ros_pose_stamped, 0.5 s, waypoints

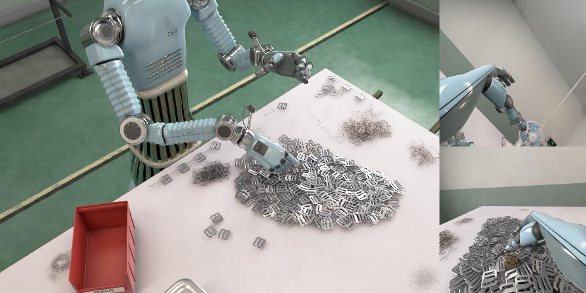R 646 99 69, 4 67 -74, 100 1 7, 0, tips 18 74 127, 17 100 128, 7 68 82, -9 63 72, -21 61 63. L 544 117 358, 32 -93 17, -86 -36 -37, 108, tips 16 -23 126, 25 -155 127, 7 -155 127, -11 -156 122, -28 -156 103. Camera 1293 -693 1235, -54 41 -74, 64 77 -4
right_pose: {position: {x: 0.6459, y: 0.0987, z: 0.0693}, orientation: {x: -0.649, y: -0.671, z: -0.274, w: 0.232}}
right_gripper: {position: 0.0000}
right_thumb: {thumb_x: 0.0181, thumb_y: 0.0736, thumb_z: 0.1269}
right_index: {index_x: 0.0173, index_y: 0.1002, index_z: 0.1279}
right_middle: {middle_x: 0.0067, middle_y: 0.0676, middle_z: 0.0816}
right_ring: {ring_x: -0.0093, ring_y: 0.0633, ring_z: 0.0718}
right_little: {little_x: -0.0206, little_y: 0.0608, little_z: 0.0627}
left_pose: {position: {x: 0.5437, y: 0.1170, z: 0.3578}, orientation: {x: 0.445, y: -0.467, z: 0.696, w: 0.317}}
left_gripper: {position: 0.1080}
left_thumb: {thumb_x: 0.0161, thumb_y: -0.0229, thumb_z: 0.1264}
left_index: {index_x: 0.0249, index_y: -0.1553, index_z: 0.1273}
left_middle: {middle_x: 0.0065, middle_y: -0.1551, middle_z: 0.1273}
left_ring: {ring_x: -0.0114, ring_y: -0.1558, ring_z: 0.1225}
left_little: {little_x: -0.0280, little_y: -0.1557, little_z: 0.1031}

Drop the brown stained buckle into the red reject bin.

right_pose: {position: {x: 0.6429, y: 0.0995, z: 0.0593}, orientation: {x: -0.646, y: -0.678, z: -0.276, w: 0.218}}
right_gripper: {position: 0.0125}
right_thumb: {thumb_x: 0.0166, thumb_y: 0.0636, thumb_z: 0.1274}
right_index: {index_x: 0.0166, index_y: 0.1178, index_z: 0.1269}
right_middle: {middle_x: 0.0069, middle_y: 0.0687, middle_z: 0.0817}
right_ring: {ring_x: -0.0093, ring_y: 0.0633, ring_z: 0.0719}
right_little: {little_x: -0.0201, little_y: 0.0609, little_z: 0.0627}
left_pose: {position: {x: 0.5437, y: 0.1169, z: 0.3579}, orientation: {x: 0.445, y: -0.467, z: 0.696, w: 0.316}}
